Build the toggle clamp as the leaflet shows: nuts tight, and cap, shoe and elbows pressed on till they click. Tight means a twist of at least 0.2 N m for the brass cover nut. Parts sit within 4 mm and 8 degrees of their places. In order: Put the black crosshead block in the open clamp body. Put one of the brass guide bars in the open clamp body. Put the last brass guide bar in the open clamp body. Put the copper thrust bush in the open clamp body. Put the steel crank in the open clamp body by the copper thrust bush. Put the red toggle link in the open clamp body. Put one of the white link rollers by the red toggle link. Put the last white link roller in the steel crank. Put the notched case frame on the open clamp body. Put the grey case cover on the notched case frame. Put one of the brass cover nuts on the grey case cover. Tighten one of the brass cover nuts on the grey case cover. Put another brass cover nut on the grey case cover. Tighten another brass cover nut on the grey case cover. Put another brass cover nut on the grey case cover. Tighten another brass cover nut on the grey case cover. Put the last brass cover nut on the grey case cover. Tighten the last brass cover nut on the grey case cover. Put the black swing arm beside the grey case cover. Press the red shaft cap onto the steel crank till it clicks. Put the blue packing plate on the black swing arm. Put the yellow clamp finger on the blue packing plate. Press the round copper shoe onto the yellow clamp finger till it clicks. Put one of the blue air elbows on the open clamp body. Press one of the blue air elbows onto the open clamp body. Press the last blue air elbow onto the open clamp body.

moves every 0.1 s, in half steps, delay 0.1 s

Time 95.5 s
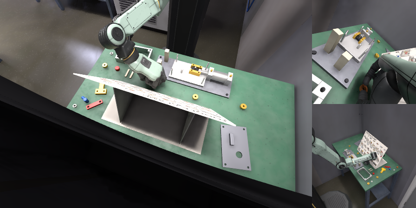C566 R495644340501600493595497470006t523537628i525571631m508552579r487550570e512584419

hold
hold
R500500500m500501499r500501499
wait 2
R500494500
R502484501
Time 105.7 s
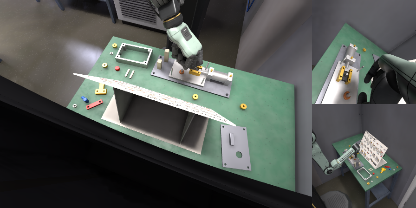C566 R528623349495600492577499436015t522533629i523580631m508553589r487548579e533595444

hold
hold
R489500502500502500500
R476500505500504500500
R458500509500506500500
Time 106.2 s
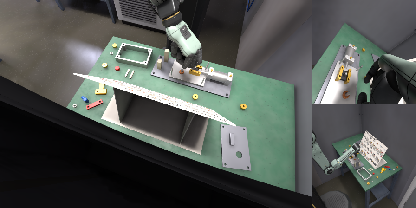C566 R527622349495600492576499436015t522533629i523580631m508553589r487548579e533595443

R443500513500508500500
R432500514500512500500
R426500515502512501500
R424500515502512501500
R424500515500512503500
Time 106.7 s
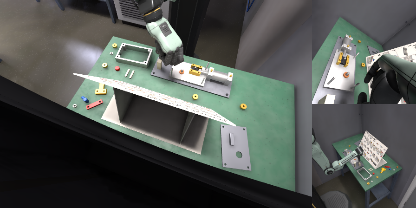C566 R509622353495600492570498429015t522533629i523580631m508553589r487548579e530595444

R424500515500512503500
R424500515502514501500
R424502515502514501500
R424502515500512503500
R425504514500510503500
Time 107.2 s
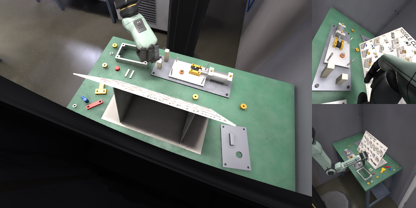C566 R488622358493600493561499420015t522533629i523580631m508553589r487548579e524594442

R426508515500510503500
R428510513500510503500
R428510513500510503500
R425512514500510503500
R425516514500510503500
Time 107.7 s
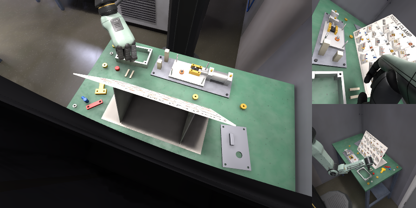C566 R467624362492599494553499415015t522533629i523580631m508553589r487548579e516592440

R425514514499510504500
R429512515499510504500
R433512513498508503500
R439510512499508502500
R456508509
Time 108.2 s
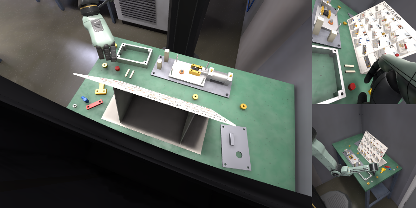C566 R447628365489599494545499411015t522533629i523580631m508553589r487548579e507589438

R472504507500504503500
R488502503
hold
hold
hold
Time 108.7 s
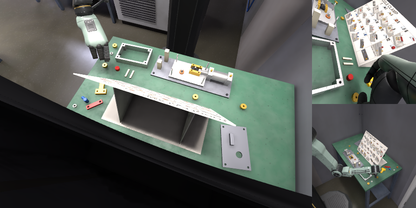C566 R442629367488599494543500410015t522533629i523580631m508553589r487548579e503587437

R500492500e500492500
R500480500e500480500
R500466500e500466500
R503456500e500460500
R502446501e498458499
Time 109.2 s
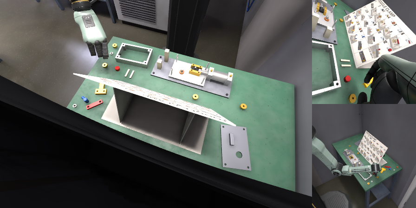C566 R442623367488599494543500410015t522533629i523580631m508553589r487548579e503583437

R500452500e498460499
R498460499e498460499
R500462500e500460500
R500460500e500460500
R500462500e500460500
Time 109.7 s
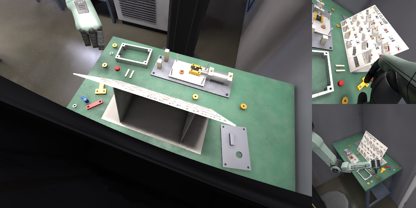C566 R442612367488599494543500410015t522533629i523580631m508553589r487548579e503572437

R500462500e500460500
R500460500e500460500
R500462500e500460500
R500462500e500460500
R502468501e502460501
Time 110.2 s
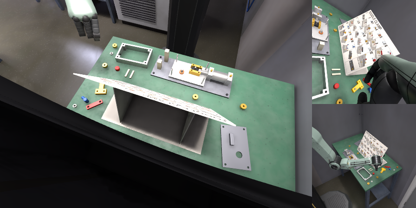C566 R442600367488599494543500410015t522533629i523580631m508553589r487548579e503561437

R502480501e502470501
hold
hold
R500500497
hold
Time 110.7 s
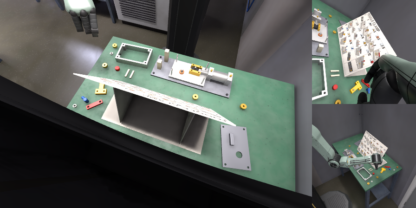C566 R442597367488599494543500410015t522533629i523580631m508553589r487548579e504555438

hold
Ri500501501
Rt501495508i498508510
Rt500480518i496523518
Rt500467518i497537515
Rt500466510i499532506
Rt499476501i501516500
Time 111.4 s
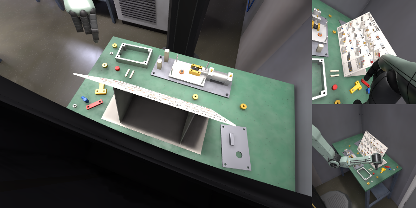C566 R442597366488599494543500410048t522513647i519606649m508553589r487548579e504555437

Rt498488499i501506499
Rt497494498i500503499
Rt498497499
hold
B501500500
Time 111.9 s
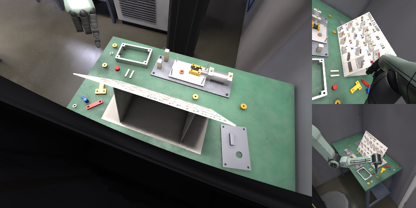C566 R442597366488599494543500410083t519487647i520625648m508553589r487548579e504555437

B508500500
R500500500 B520500500
B533500500
B542500500
B549500500
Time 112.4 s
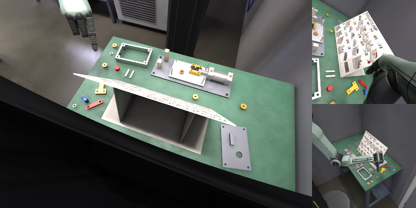C566 R439596360488599493543499410084t519487647i519625648m508553589r487548579e501555430

B553500500
B553500500
B550500500
B545500500
B537500500
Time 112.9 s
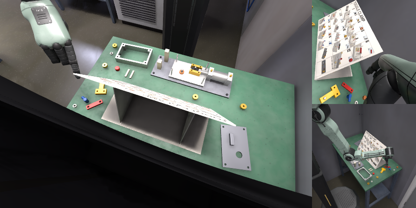C566 R430597332488599494543500410083t519487647i519625648m508553589r487548579e491555403

B525500500
B513500500
hold
hold
hold
